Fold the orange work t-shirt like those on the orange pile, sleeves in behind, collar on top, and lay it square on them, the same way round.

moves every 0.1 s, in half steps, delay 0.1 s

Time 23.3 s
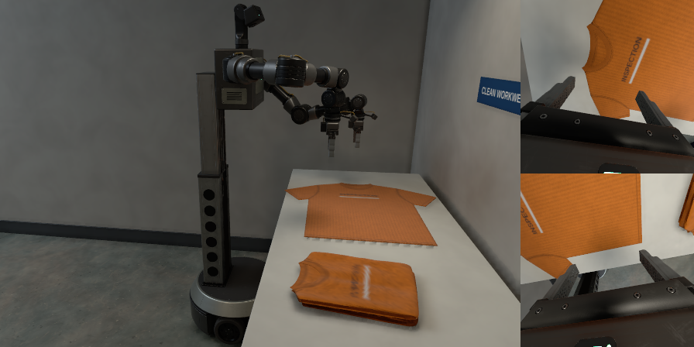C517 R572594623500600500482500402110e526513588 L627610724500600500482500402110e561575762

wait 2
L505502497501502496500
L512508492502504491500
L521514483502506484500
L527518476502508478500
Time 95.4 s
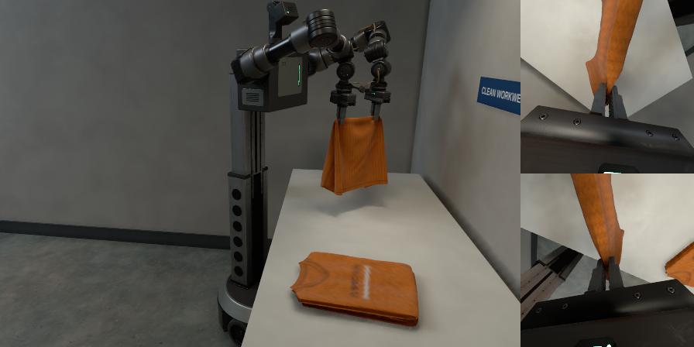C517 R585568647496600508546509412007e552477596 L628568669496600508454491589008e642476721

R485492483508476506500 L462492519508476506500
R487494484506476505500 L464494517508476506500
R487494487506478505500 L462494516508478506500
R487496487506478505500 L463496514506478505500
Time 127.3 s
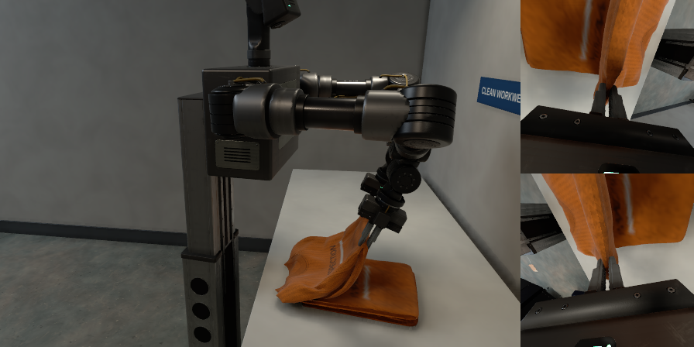C517 R564621475465593511588537471007e567526417 L579621521465593511411463529008e615527566

R527526491500500500500 L526526493502500501500
R526526493502500501500 L526526493
R526526493 L526526493500500503500
R527526491500500503500 L526526493
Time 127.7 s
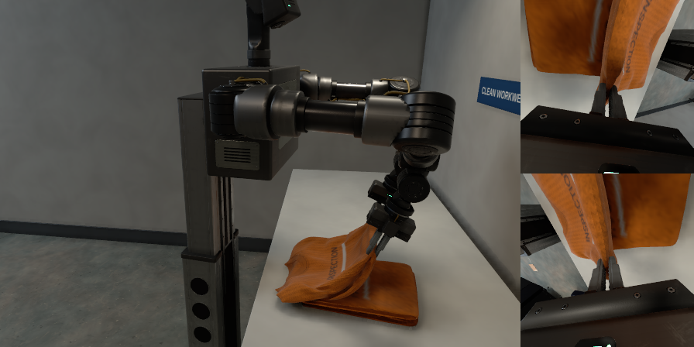C517 R569626473464593512588538472007e568529419 L584626519464593512412462528008e615531564

R527528491 L526526493
R526528493 L527526491502500501500
R525528494500500500500 L526528493
R525526491502500501500 L525528491500500503500
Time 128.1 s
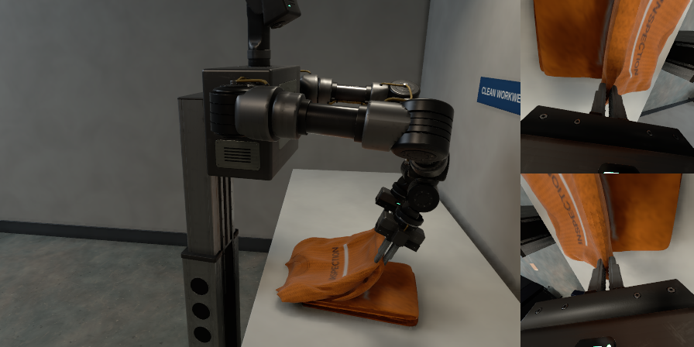C517 R575632471463592512588539472007e569533422 L589632518463592512413461528008e614534562

R525526491500500503500 L525528491
R526526493500500503500 L526526493500500503500
R526528493 L525528494
R526528493502500501500 L526528493
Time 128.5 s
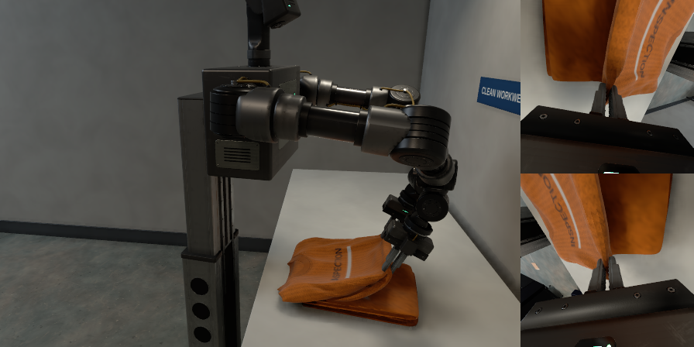C517 R580637470461591512587541472007e570536426 L594637516461591513413459528008e613538558

R523528493 L525528491502500501500
R525528491500500503500 L525528491
R526528493 L525528491500500503500
R526528493 L526526493
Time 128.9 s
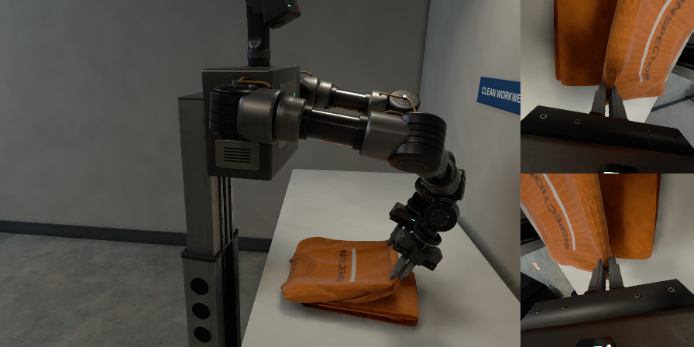C517 R584643468459590513586543472007e571541431 L599643514460590514414457528008e611542553

R525528494502500501500 L526528493
R523526493 L523528493502500501500
R522526492 L522526492
R522524492499500502500 L521524493
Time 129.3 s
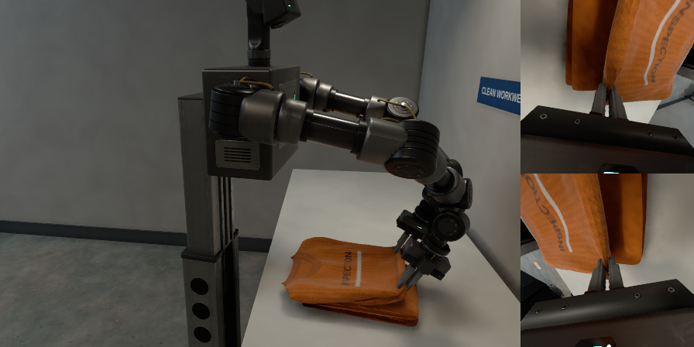C517 R589648467458590514585544472007e572546437 L604648513458590514415456528008e608546547

R519524492e498538544 L519524495500500500500
R518522496e496538543 L519520495
R515518497500500500500e496534538 L517518498
R512516497e497526536 L514514496500500500500
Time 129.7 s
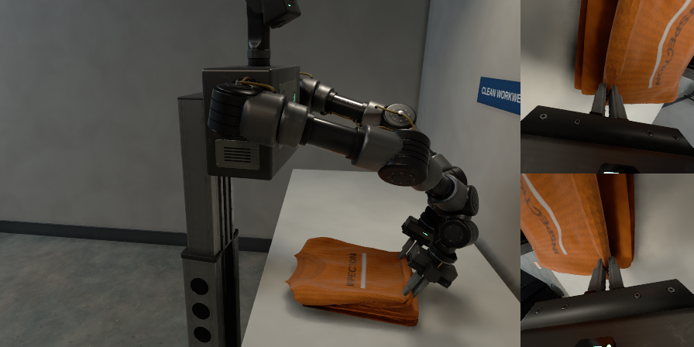C517 R593653465457589514585545472007e572552445 L608653512458589514415455528008e604551541

R510512497e498520529 L511512496
R507508498e499514520 L508508496
R504506498e500510513 L504506498
R503502500e501502506 L503502500500500500500
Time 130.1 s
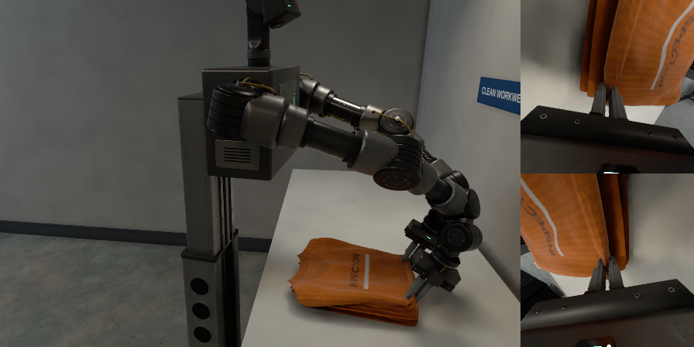C517 R595655465457589514585545472007e571557451 L610655511457589514415455528008e601554537

Re502498501
hold
hold
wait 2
R500502497 L500502497
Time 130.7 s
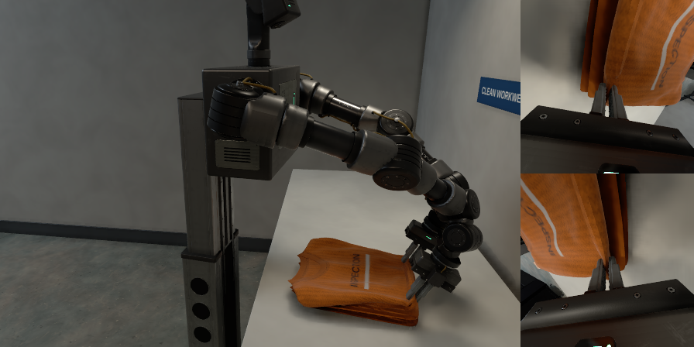C517 R595655465457589514585545472007e571557452 L610655511457589514415455528008e601554536

R499502494 L499502494
R499504492 L499504492
R499504492502500501508 L499504492502500501507
hold
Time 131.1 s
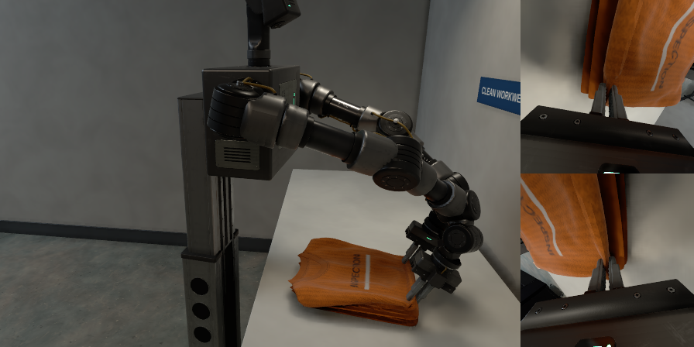C517 R595656463457589514585545472007e571557452 L610656510457589514415455528009e599556534

R500500497 L498500496500500500500
L500500500
hold
hold
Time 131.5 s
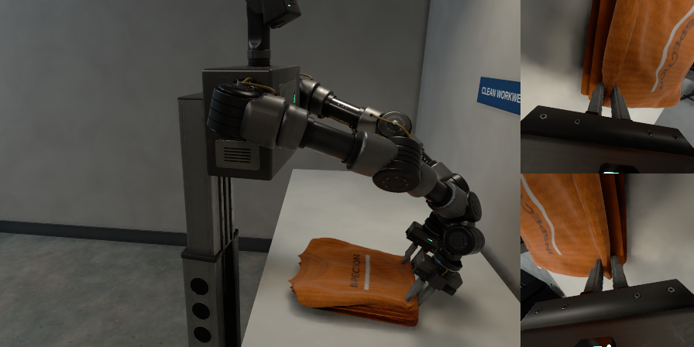C517 R595656463457589514585546473016e571558452 L610656509457589514415455528015e599556534

R500500500
hold
hold
hold
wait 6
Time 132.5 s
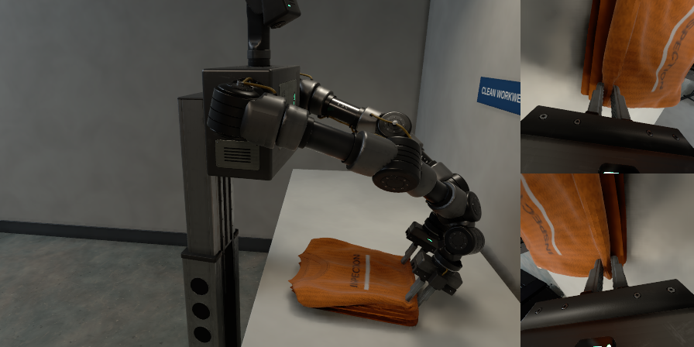C517 R595656463457589514585546473016e571558452 L610656509457589514415455528015e599556534

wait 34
R500500500500500500507 L500500500500500500507
hold
hold
hold
R500500500500500500508 L500500500500500500508
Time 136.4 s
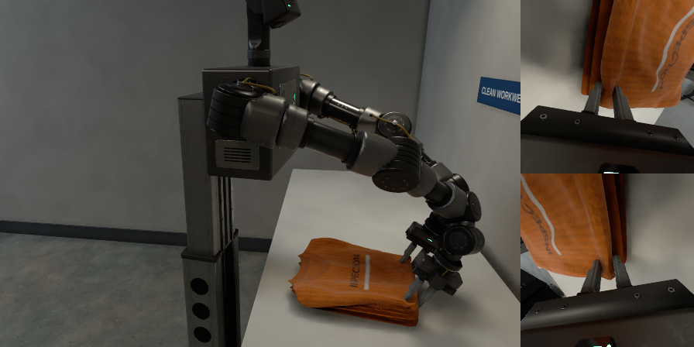C517 R595656463457589514585546473023e571558452 L610656509457589514415455528022e599556534

R500498500 L500498500
R500498500500500500504 L500496500500500500504
R503494500 L503494500
R504490498498500499503 L504490498500500500504
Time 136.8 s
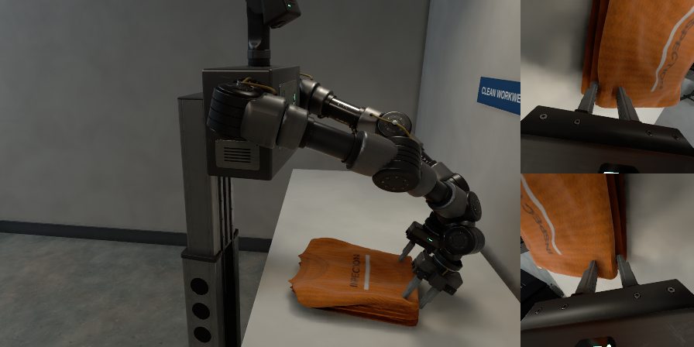C517 R595656463457589514585546473035e571558452 L610656509457589514415455528034e599556534

R507484498 L507484498500500497500
R510478497500500497500 L510478497
R511474496500500497500 L512474497500500497500
R514470496498500496500 L514470496500500497500
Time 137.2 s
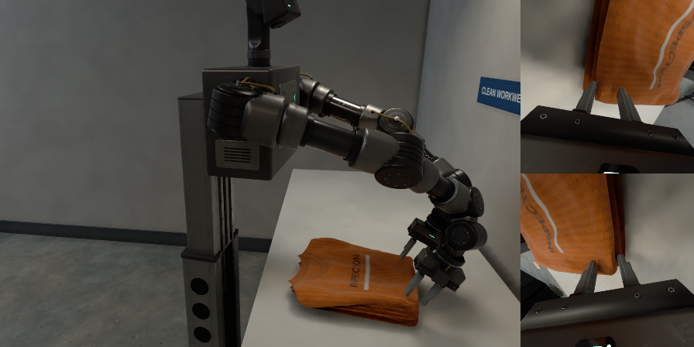C517 R597652463458590514585544472038e571555451 L612652509458590514415456528038e600553535

R517466495498500496500 L515468494498500496500
R514464496498500496500 L515464497498500496500
R505458494498500493500 L509458505498500493500
R498452493497500490500 L503450510497500490500
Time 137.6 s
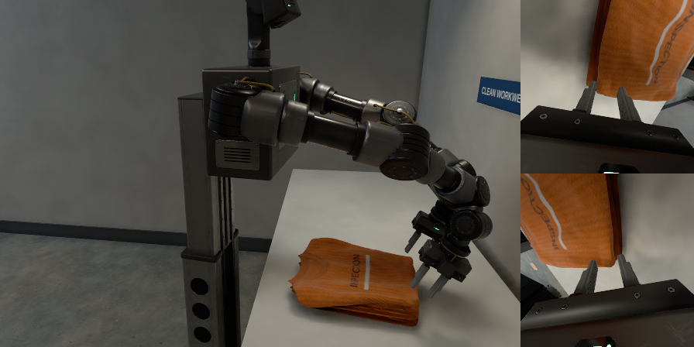C517 R599646462461591512587541472038e573550448 L614646508461591513413458528038e602548536

R492446494497500488500 L496448512496500489500
R487448494497500488500 L492448514496500489500
R485452496499500489500 L490452515496500489500
R484458498497500490500 L489456514496500489500
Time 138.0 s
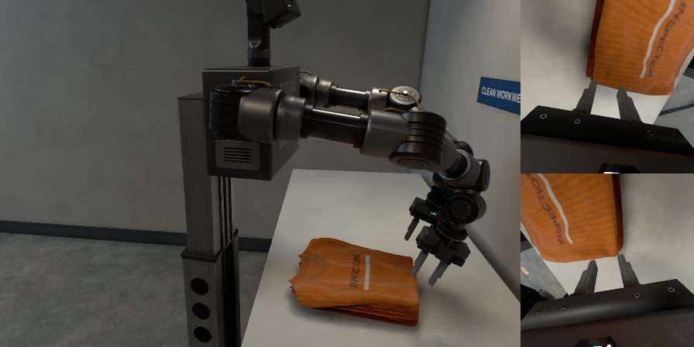C517 R598636460468594510590533471038e572540433 L614636510468594511410466529038e610538548

R481462498497500490500 L486462517497500490500
R477466500497500490500 L484464518497500490500
R474464500497500490500e487468459 L479466517497500490500
R470466502496500492500e489466469 L476466517496500492500
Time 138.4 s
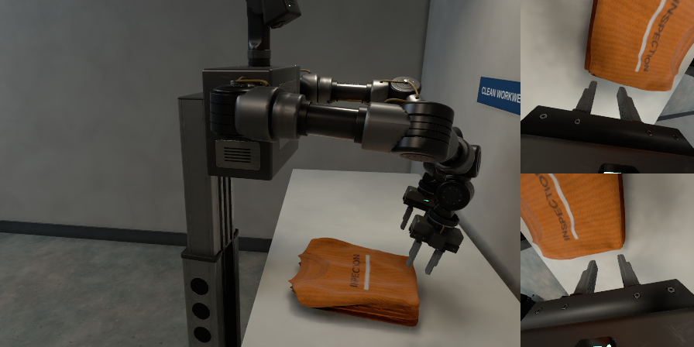C517 R594628460475597508592526470038e569534422 L611628514475597508408474530038e614531558

R468468502498500493500e488474467 L472468519496500492500
R465470505498500493500e486480469 L469470519498500493500
R462470506499500492500e485476468 L467470520499500492500
R459470506497500490500e487468474 L462470519499500492500
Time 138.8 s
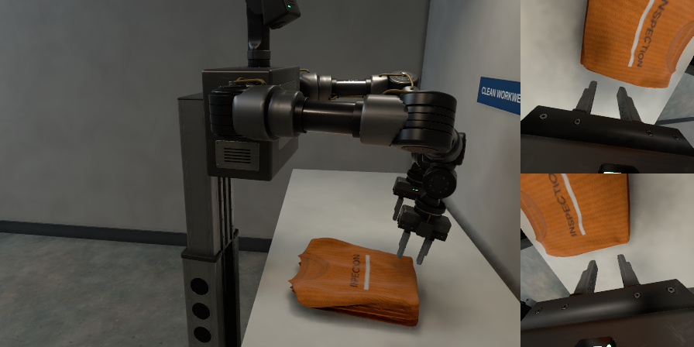C517 R588622461481598506593520470038e566528415 L606622517481598506407480530038e615526566

R455472505498500493500e489464481 L458472520498500493500
R450476509498500493500e491466485 L454476522498500493500
R449476510498500493500e491476485 L454476522498500493500e502492527
R449480510498500493500e492486488 L453480521498500493500e503496522
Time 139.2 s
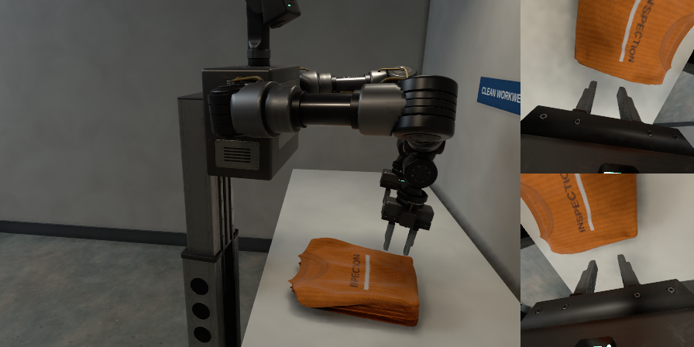C517 R579617463487599505594514469038e563522411 L598617522487599505406486530038e616522572

R450484509498500496500 L453486521498500496500e500494516
R454486510500500497500 L455486518498500496500e499488507
R457490509500500497500 L459490516500500497500e500492503
R464492507 L466492514500500497500e500496500
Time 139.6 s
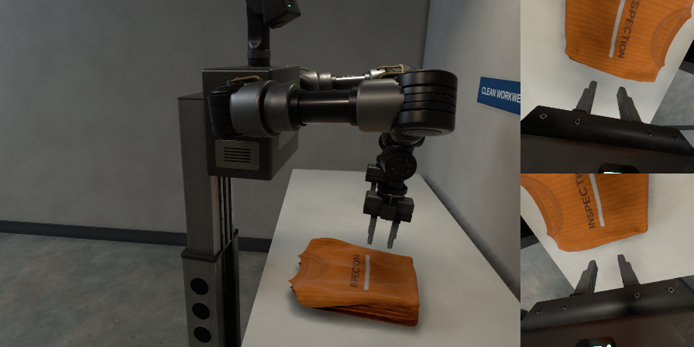C517 R569614465490599503595510469038e562519409 L589614526490599503405490530038e616521575

R475494506498498499500 L476496511
R483498505 L484498508
R492500504500500500500 L492498504500500500500
hold
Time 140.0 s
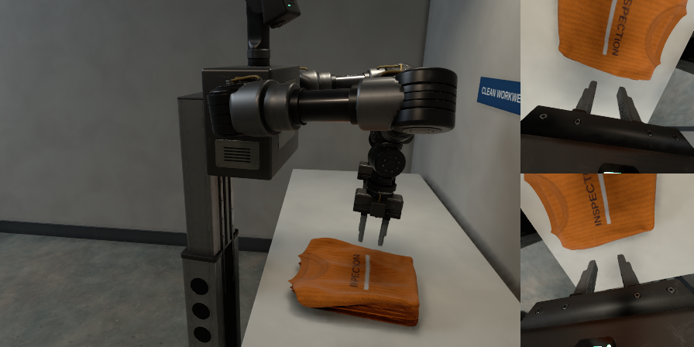C517 R564613466492600503595509470038e562518410 L584613528491600503405491530038e616520575

hold
hold
R494502498501500498505 L496504505498500499500
R488506496502500497510 L494508511496500499500
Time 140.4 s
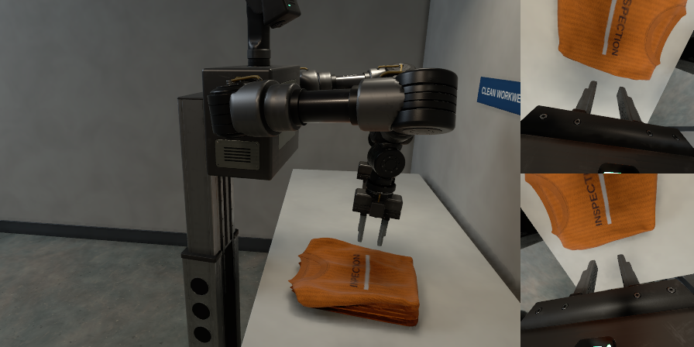C517 R564613466491600503595509469038e562519410 L584613528492600503405491530038e616520575

R476514491507500495500 L487516520492500501500
R469522488509500492514 L480522528487500500500
R463530486513500490500 L477530533486500499500
R460534483513502490512 L474532536483500499500
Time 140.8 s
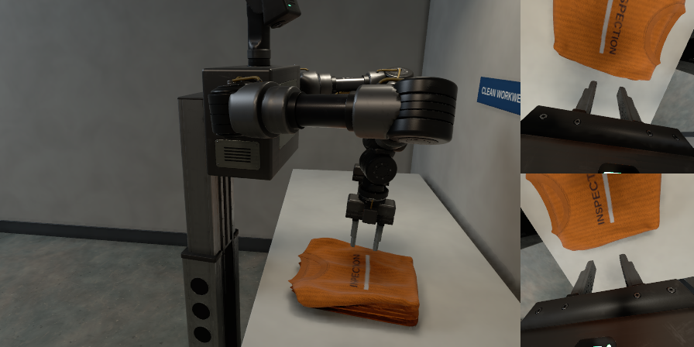C517 R560616464496600507595506470051e559522405 L582616532492600496405493531038e616523581

R457534484515502491500 L471536536482498501500
R458534485515500491500 L473536534482498501500
R459538488515500491500 L473538534482500501500
R462540487515500491500 L475538531483500502500
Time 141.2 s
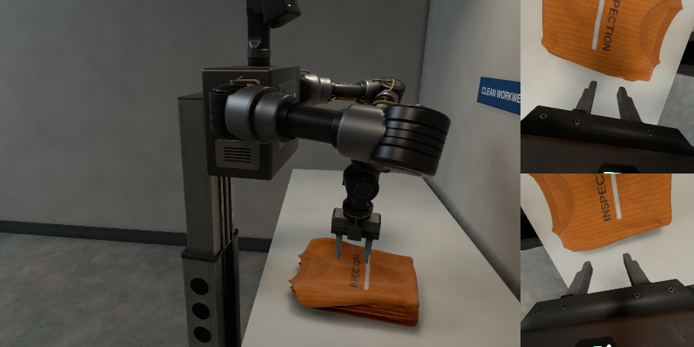C517 R551623461502598517595503470056e551531394 L577623539492598484405497531038e615533595

R463540489516500492500 L474540530483500502500
R465540493516500492500 L475540526483500502500
R467542494516502492500 L476542524483500502500
R468542495516502492500 L477542523483498502500
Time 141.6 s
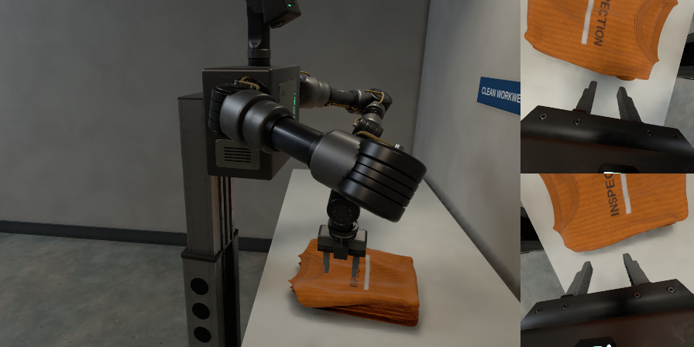C517 R544631460508596527595501470056e537543383 L572631545490596473405499531038e610545612

R469544494516500492500 L475544521482498504500
R470542496516500492500 L475544519482500504500
R472544496518500494500 L478546518482500504500
R474548497517500495500e419534477 L478546518482500504500
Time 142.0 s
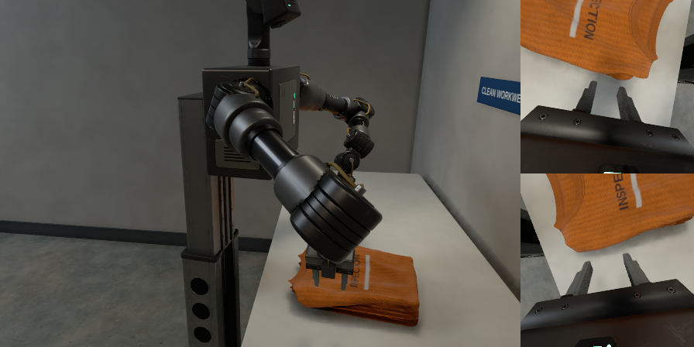C517 R538640459512592537595500469056e519555375 L567640549488592462405500531038e599555629

R476550499517500495500 L478546515483500505500
R477546500517500495500 L479546514483500505500
R480544499515500494500 L483544512485500503500
R483540499514500496500 L484542510486500504500
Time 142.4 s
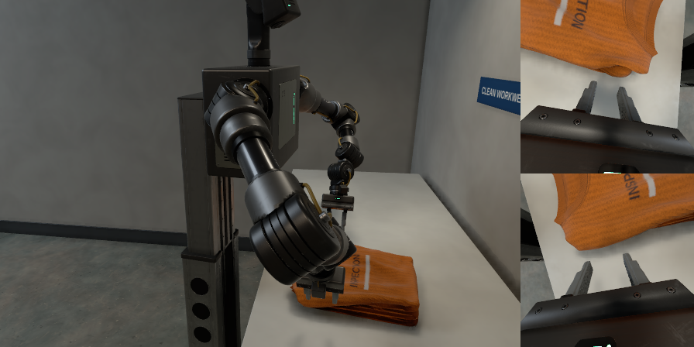C517 R533649459515587547595500470056e504561372 L563649552485587453405500531038e588562640

R486536502512500497500 L485534506489500504500
R490530503510502497500 L488528503492500504500e487512507
R494520501507500498500 L493520502493500502500e492508504
R496512499504500498500 L496514502e496504502
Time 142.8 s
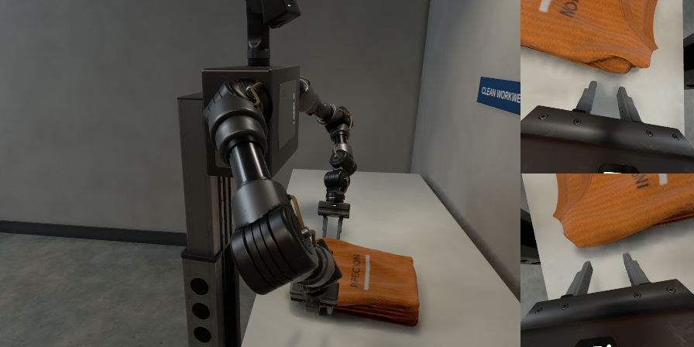C517 R531656459517583553595500469056e497565372 L560656553483583447405500531038e583565644

R497506500
hold
hold
hold
R500500500502500501496 L498500499497500500500
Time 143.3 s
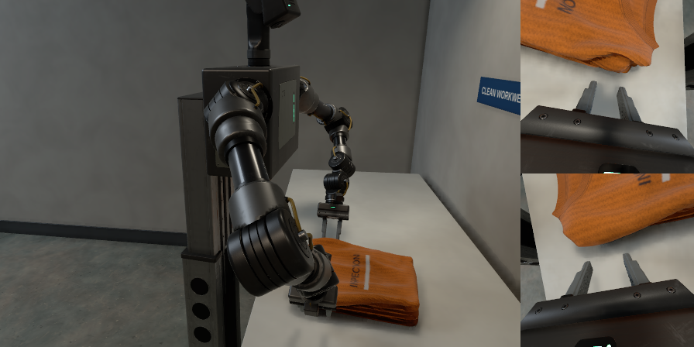C517 R530657459518582554595500469056e496566372 L560657554482582446405500531038e582566644

R499502502503500500492 L498500499493500502500
R498506503507500498500 L497500498489500504500
R496510505508500496496 L498500496486498504500
R498510506510500497500 L497500495483500505500
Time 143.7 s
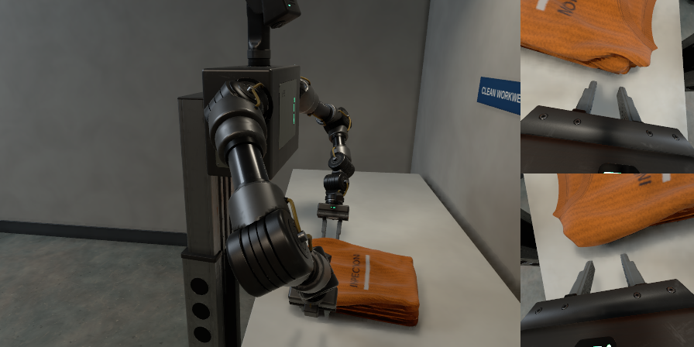C517 R530658459518581556595500469048e495567373 L560657553481580443405500531038e581566645

R499512507511500496496 L496500492479500507500
R498512509512500497500 L495502491479500507500
R498512512512500497500 L496500489481500505500
R500510510511500496500 L496500489482500504500
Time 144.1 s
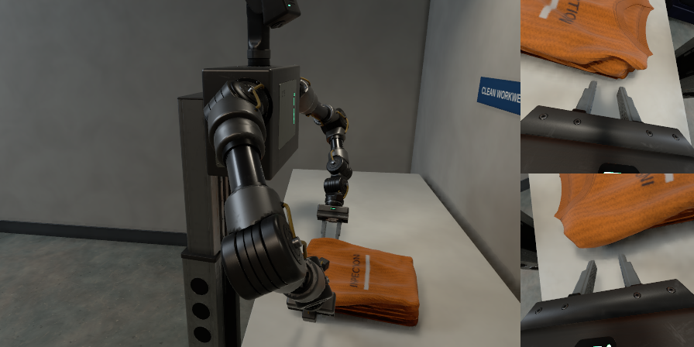C517 R530660461520576562595500469040e493569373 L559657552478571433405500531038e578567646

R501508511511500496500 L497500488482500504500
R501506511511500496500 L494500485483500505500
R502506514511500496500 L495500483486500504500
R502506514510500497500 L495502483489500504500
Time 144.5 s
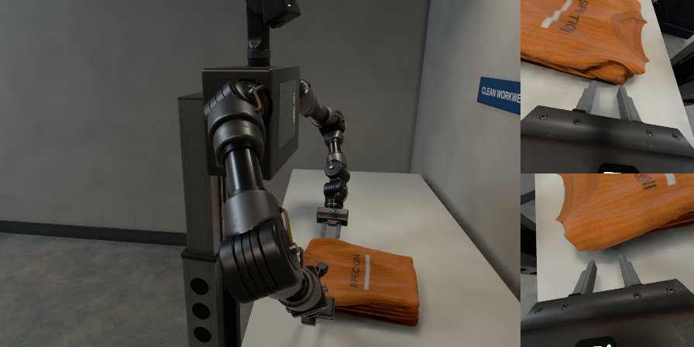C517 R530662463522571567595500470040e492571374 L558657549476562425405500531038e577570646

R503506515510500497500 L496502486490500503500
R505504517510500497500 L496500486493500502500
R505502517510500497500 L496500486493498502500
R506498515510502497500 L496500486
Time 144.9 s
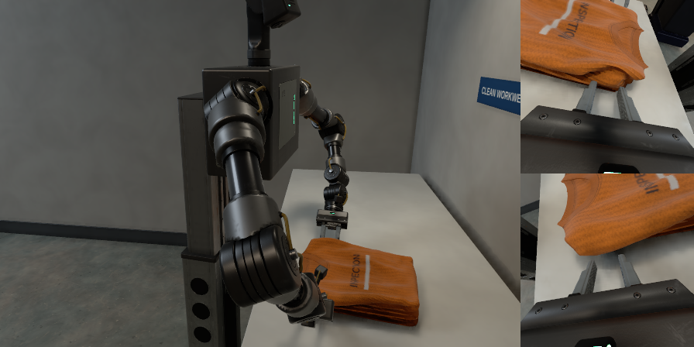C517 R531663466523565572595500470040e492574376 L557658546474556421405500531038e576572645

R503496515510500497500 L496500486496500502500
R503492515510500497500 L496498486494500501500
R506488515510500497500 L496500486494500501500
R504486514510500497500 L496500486496500502500
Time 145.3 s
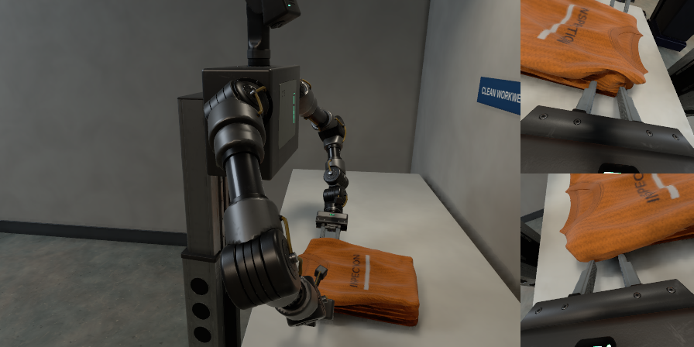C517 R532662469524560576595500470040e492576377 L556658544474553420405500531038e576574643

R504486514510500497500 L497498485496500502500
R503486512510500497500 L496498486496500502500
R504488511508500496500 L496500486
R503490512507500498500e506502502 L496500486497500500500
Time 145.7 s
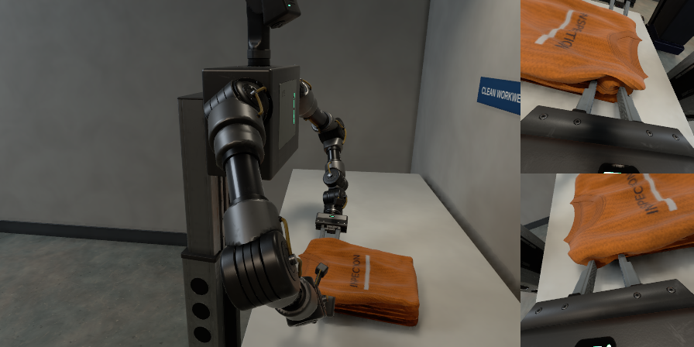C517 R533660472525555580595500470040e492577377 L555657541474551418405500531038e576576642

R504494514507500498500e508504503 L496500486497500500500
R504496514e508506503 L496500486497500500500
R504498514504500498500 L496500486e507506491
R503496515 L496500486497500500500
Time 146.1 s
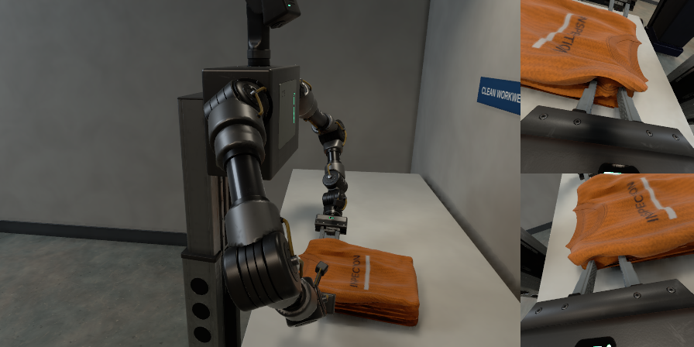C517 R534658474526551582595500470040e493578378 L554658538473549417405500531038e576578641

R503498515503500500500 L496498486
R505498517 L494500488
R505500517503502500500 L496500486
R506500518 L496500486
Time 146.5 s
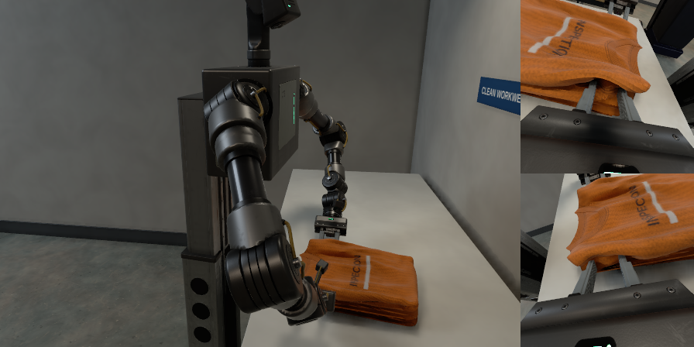C517 R534658477526549583595500470041e494579379 L553657536473548416405500531038e577579639

R506500518501500498500 L496500486499500502500
R506500518501500498497 L497500488
R506500518501500498490 L497500488
R506502518501500498490 L497500488
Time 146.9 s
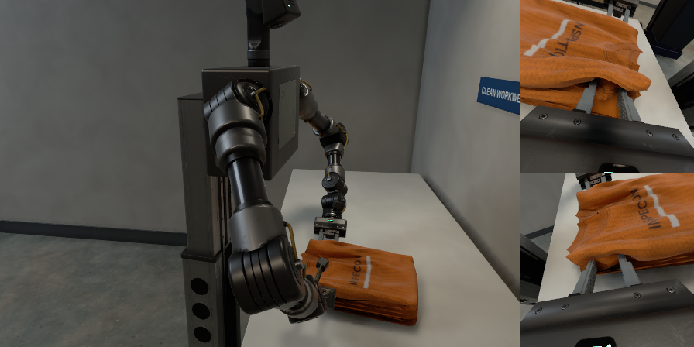C517 R535657480527548584595500470040e495581380 L553657533473547416405500531038e577581637

R506502515501500498509 L496500486
R506502515 L496500486
R504502514 L496500489
R503502512 L496500492
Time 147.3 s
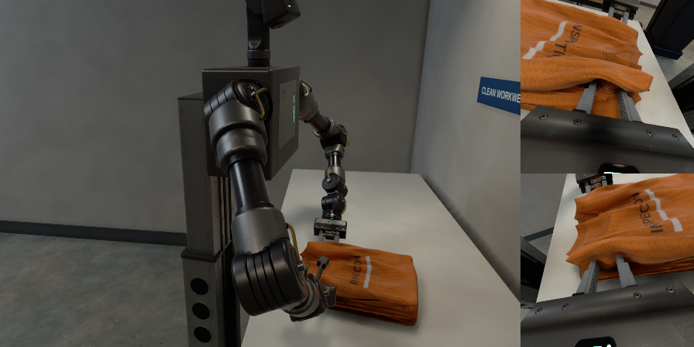C517 R537657483527547584595500470039e496582382 L552657530473547416405500530038e578582636

R501502511 L498500493
R503502510 L498500493
hold
R500502503
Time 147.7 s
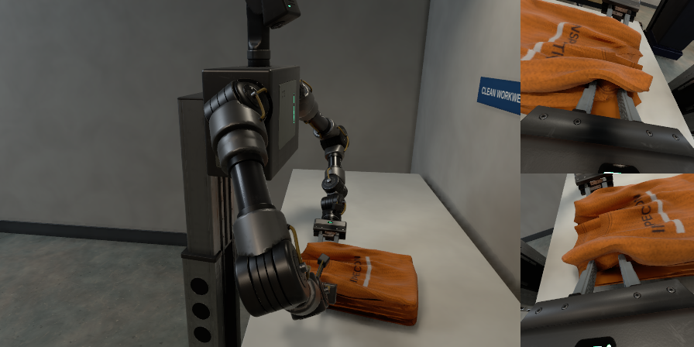C517 R537657485527547584595500470040e497584383 L551657529473547416405500530038e578583635

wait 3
R500502500 L500500500
R500500497 L500498503
R498500493 L502498507
R497498490 L503498510
